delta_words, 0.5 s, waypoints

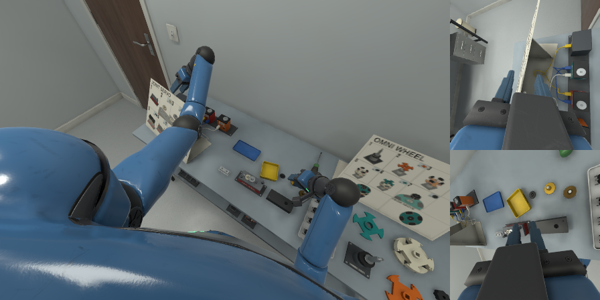R 280 606 261, -14 85 51, 69 46 -57, 23. L -232 487 684, -69 72 7, 57 48 66, 45. Base. Head 20 56. Camera 1581, 0 83 56, 100 0 0

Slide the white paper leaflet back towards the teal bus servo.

R right 0 L right 13 up 21 away 4 tipaway 1 tipright 1 B501501500
